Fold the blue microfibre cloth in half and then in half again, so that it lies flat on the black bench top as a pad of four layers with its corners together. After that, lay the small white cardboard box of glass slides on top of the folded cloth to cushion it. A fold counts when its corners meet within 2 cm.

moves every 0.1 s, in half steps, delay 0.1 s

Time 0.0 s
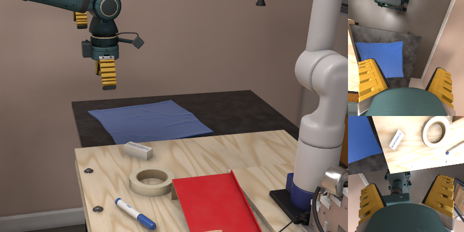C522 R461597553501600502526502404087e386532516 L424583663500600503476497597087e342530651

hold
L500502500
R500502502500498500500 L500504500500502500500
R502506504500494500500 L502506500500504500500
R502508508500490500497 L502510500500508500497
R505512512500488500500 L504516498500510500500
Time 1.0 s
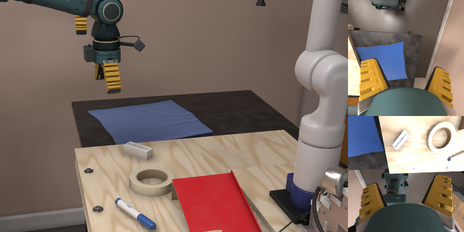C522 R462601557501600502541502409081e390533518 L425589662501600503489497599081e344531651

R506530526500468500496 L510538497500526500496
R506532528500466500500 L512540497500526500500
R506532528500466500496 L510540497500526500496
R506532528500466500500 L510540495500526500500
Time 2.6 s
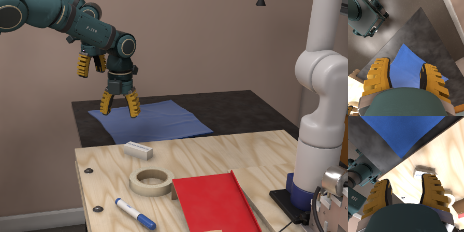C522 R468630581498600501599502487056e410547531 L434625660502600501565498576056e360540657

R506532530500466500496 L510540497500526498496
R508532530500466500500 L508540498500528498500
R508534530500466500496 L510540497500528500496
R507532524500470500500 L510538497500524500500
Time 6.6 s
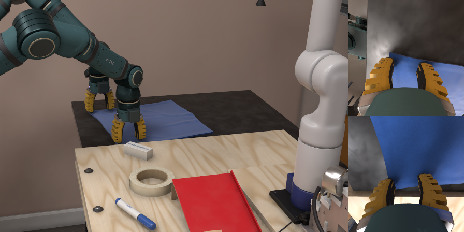C522 R472655596498600501591502542048e422564541 L440655660503600500592497540048e374553662

R498506500 L498506500
R500506500 L500506500
R500506500 L500506500
R500506500 L500506500
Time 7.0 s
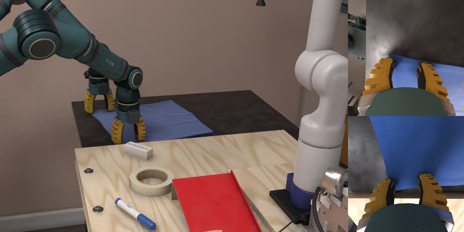C522 R472656596498600501591502542048e423565541 L439656660503600500592497540048e375554662

R500506500 L500508500
R500500500 L500500500
hold
hold
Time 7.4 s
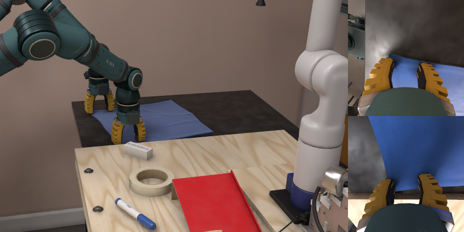C522 R472656596498600501591502542048e423565541 L439656660503600500592497540048e375554662

hold
hold
hold
hold
R500504500 L500504500
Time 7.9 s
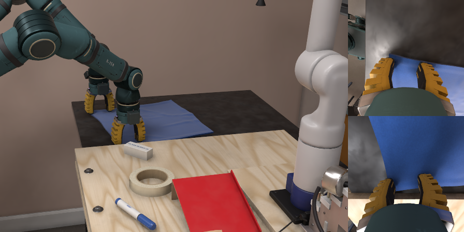C522 R472656596498600501591502542048e423565541 L439656660503600500592497540048e375554662

hold
R500506500 L500504500
L500506500
hold
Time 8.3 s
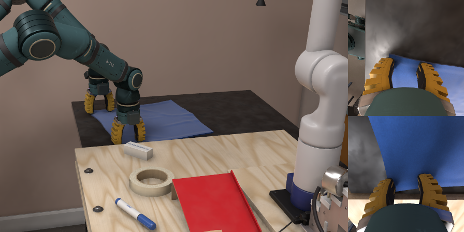C522 R472656596498600501591501542048e423565541 L439656660503600500592497540048e375554662

R500506500500500500490 L500506500500500500490
R500506500500500500490 L500506500500500500490
R500506500500500500490 L500506500500500500490
hold
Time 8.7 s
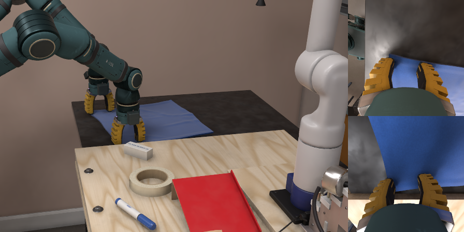C522 R472656596498600501591501542040e423565541 L439656660503600500592497540048e375554662

hold
hold
R502508500498500502496 L500506500500500502495
hold
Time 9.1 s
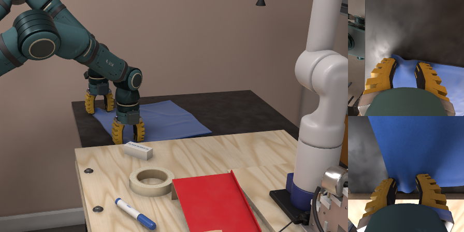C522 R472656596498600501591501542040e423565541 L439656660503600500592497540040e375554662

R500508500500500500500 L502508502500500500500
R500506500
L500506500
hold
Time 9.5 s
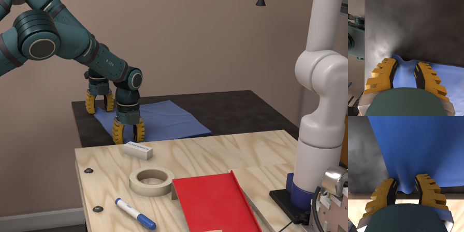C522 R472656596498600501591501542038e423565541 L440656660503600500592497540037e375554662

R500508500500500500492 L500506500500500500493
hold
R500506500500500502490 L500506500500500502490
R500506500500500502490 L500508500500500502490
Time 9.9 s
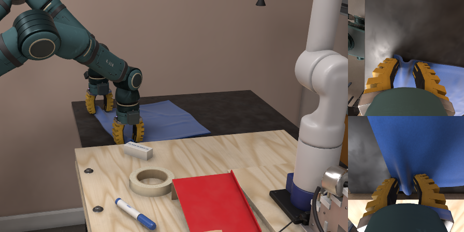C522 R472656596498600501591501542024e423565541 L439656660503600500592497540025e375554662

R502506498500500500505 L500506500500500500505
R500508498
R500508500498500500497 L500506502500500500497
hold
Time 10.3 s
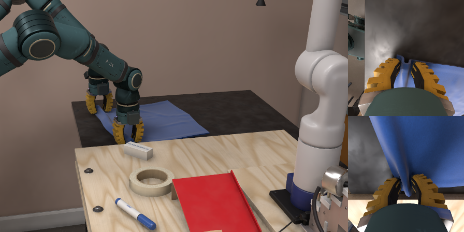C522 R472656596498600501591501542030e423565541 L439656660504600501592496540030e375554662

R502506500500500500490 L500508500
R502506500500500500490
R500508500500500502490 L500506500
R500508500500500502490
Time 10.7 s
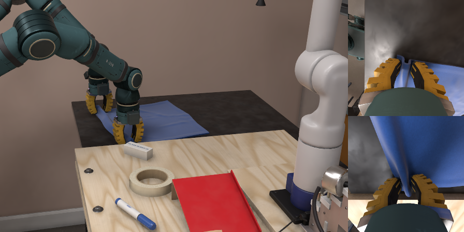C522 R472656596498600501591501542023e423565541 L440656660504600501592496540023e375554662

R500506500500500500493 L500506502500500502492
hold
L500506500
hold
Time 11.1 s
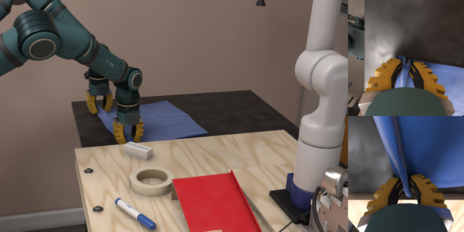C522 R472656596498600501591501542017e423565541 L440656660503600501592497539017e375554662

R500508500500500500494 L500508500500500500494
hold
L498506500498498500493
R502506500 L500506500498498500493
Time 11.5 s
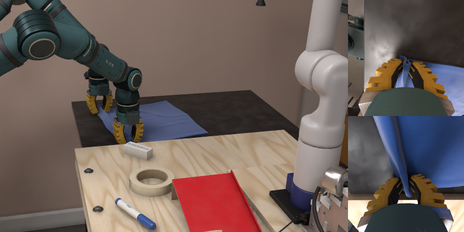C522 R472657596499600501591501542014e423565541 L440656660504600500592497540007e375554662

L500506502500500502506
hold
R500508500498500502494
R502500500500500500500 L502500500500500500500
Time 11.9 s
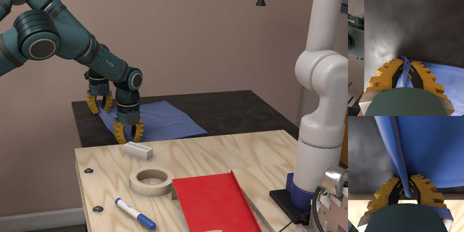C522 R472657596498600501591501542009e423565541 L440656660503600501592497540007e375554662

L502502500500500500505
R500502500 L500502500500500500494
hold
hold
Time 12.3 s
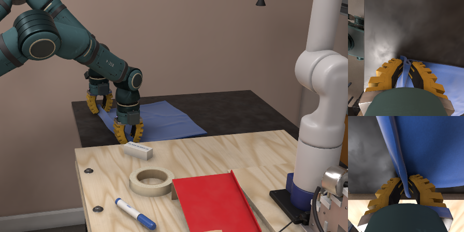C522 R472656596499600501591501542009e423565541 L440656660503600501592497540011e375554662

R500502500500500500496 L500504500500500500494
L500502500500500500494
L500502500
hold
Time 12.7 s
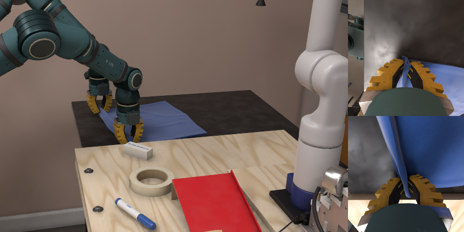C522 R472656596499600501591501542009e423565541 L440656660504600501592496540005e375554662

hold
L500502500500500500509
L500502500500500500490
hold
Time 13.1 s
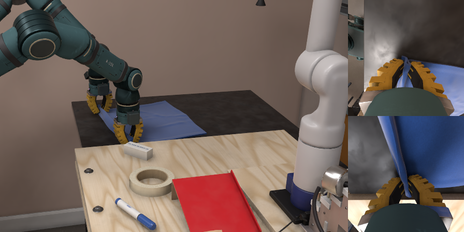C522 R472656596499600501591501542005e423565541 L440656660504600501592496540006e375554662

hold
hold
hold
hold
hold
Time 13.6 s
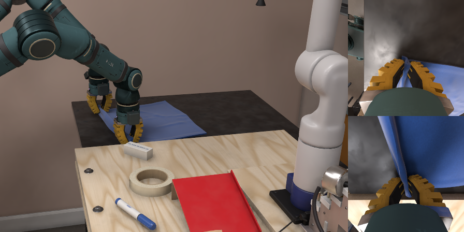C522 R472656596499600501591501542005e423565541 L440656660504600501592496540003e375554662

hold
hold
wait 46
R500500502 L500500500
R500496502 L500498502
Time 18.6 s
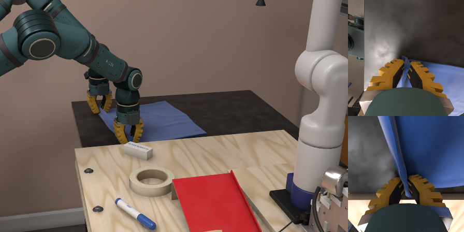C522 R472656596499600501591501542005e423565541 L440656660504600501592496540003e375554662

R500494502 L498494502
R500492502 L498490504
R500488502 L498488502
R498484504 L498486504
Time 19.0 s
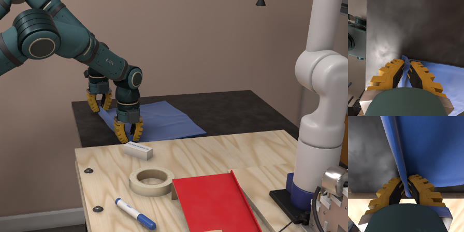C522 R472655597499600501591501542005e422564541 L439654660503600501592497540003e374553662

R496482504 L498482504
R494482504 L496478506
R496478504 L494476506500500502500
R496476504 L494476506
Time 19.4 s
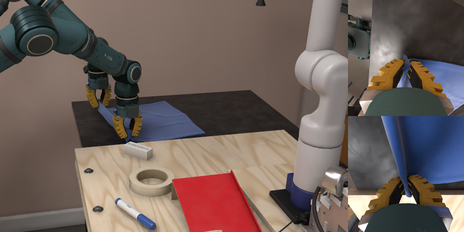C522 R471650598499600501591501542005e421562541 L439650661503600501592497540003e371551662

R496476504 L494476504
R494474506 L492474504
R494472506 L492472506
R492472506 L492472506
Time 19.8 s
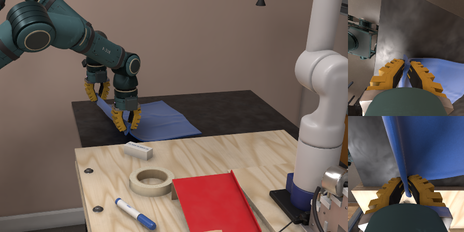C522 R470645599499600501591501542005e419559541 L437644662503600501592497540003e368548662

R490472507 L492474504
R490472507498500502500 L492472504
R490472507 L492472506
R492474504 L492474506
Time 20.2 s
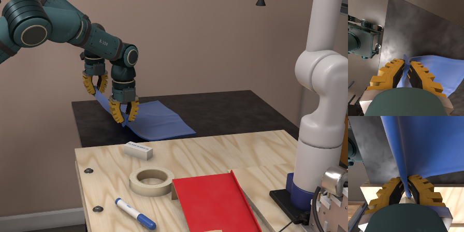C522 R468639601498600500591502542005e417556541 L435638664503600501592497540003e364545661

R492474504 L490474507
R488472505 L488474505
R486474505 L488476505
R486476505 L488476503
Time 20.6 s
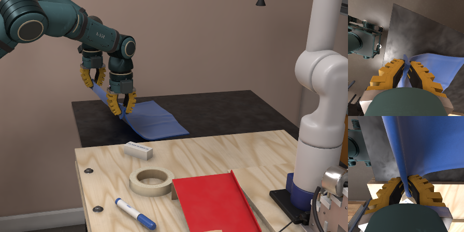C522 R465633602498600500591502542005e415554540 L433633665503600501592497540003e360543661

R488476503 L488474503
R486476503 L486476501
R484476503 L484478501498500502500
R484478501 L486478501
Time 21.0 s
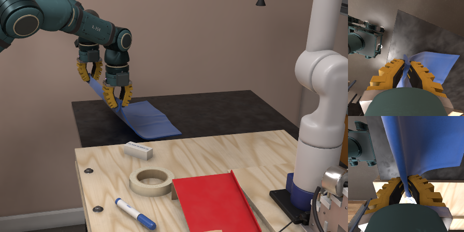C522 R462628602498600500591502542005e412551540 L430628665502600500592498540003e356540660

R486480501 L486478501
R486482499 L488480499
R488484499 L488484499
R490488499 L490488499
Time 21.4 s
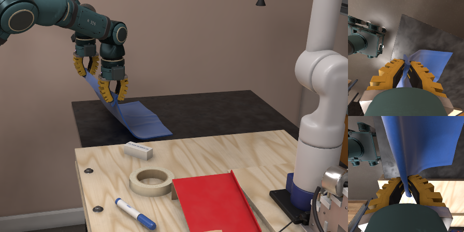C522 R460624602498600501591502542005e410548538 L428623665502600500592498540003e353538659

R492490499 L492490500
R494490498 L492492500
R494492498 L494494498
R496496498 L496496498
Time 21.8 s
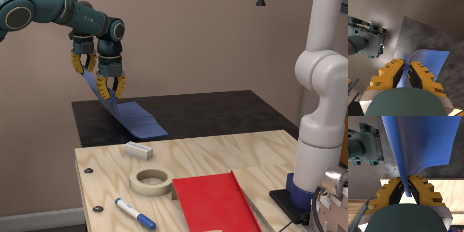C522 R458622602498600501591502542005e408547538 L426622665502600500592498540003e351537659

hold
R500500498
hold
R500500500
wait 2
R498500498 L498500498
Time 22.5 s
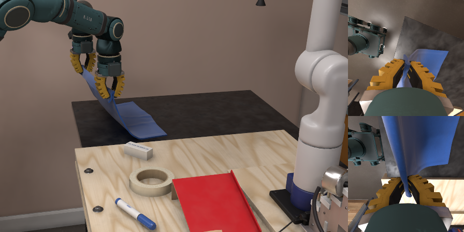C522 R458622602498600500591502542005e408546537 L426621665502600500592498540003e350537659

R496500496 L496500496
R492500495 L494500496500500498500
R490500493 L492500495
R485500489500502500500 L490500493
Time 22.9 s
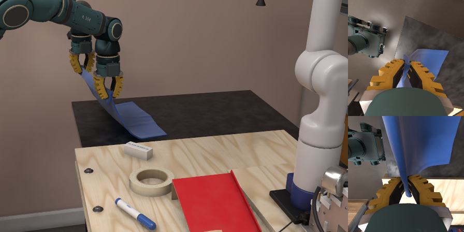C522 R456622601498600500591502542005e407546536 L424622664503600500592498540003e349536658

R483500487 L489500491500502500500
R483500487 L487500491
R481500487 L487498491
R481498489500502500500 L490498493502502498500
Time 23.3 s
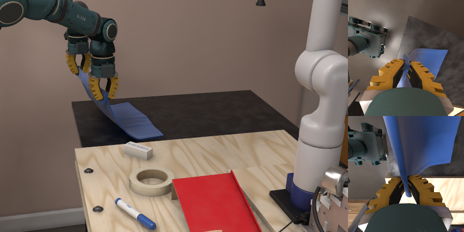C522 R452622598498600501591502541005e405543534 L422621662503600500592497539003e347535658

R485498491 L492500493
R492500495
L498500498
hold
